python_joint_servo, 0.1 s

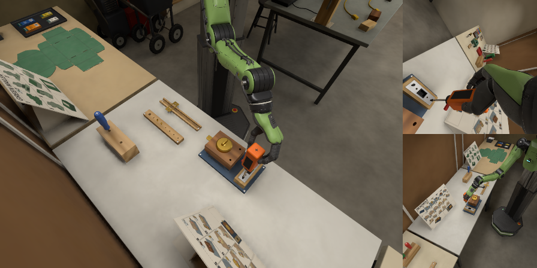R joints 36 3 70 -61 -38, 700 -216 240, 21 -42 -88, 88 47 -1, 35, tips 15 20 124, 21 71 125, 4 71 126, -12 70 122. Torso joints 938. Base. Camera 923 -481 806, -51 18 -84, 32 95 1
arm.servo_j([0.621, 0.055, 1.222, -1.065, -0.666])
arm.gripper.move(0.035)
arm.move_thumb(0.015, 0.020, 0.124)
arm.move_index(0.021, 0.071, 0.125)
arm.move_middle(0.004, 0.071, 0.126)
arm.move_ring(-0.012, 0.070, 0.122)
torso.move(0.938)
base.move(0.000, 0.000, 0.000)

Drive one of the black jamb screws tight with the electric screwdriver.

arm.servo_j([0.618, 0.055, 1.226, -1.065, -0.667])
arm.gripper.move(0.020)
arm.move_thumb(0.016, 0.057, 0.112)
arm.move_index(0.021, 0.050, 0.119)
arm.move_middle(0.005, 0.059, 0.122)
arm.move_ring(-0.012, 0.064, 0.120)
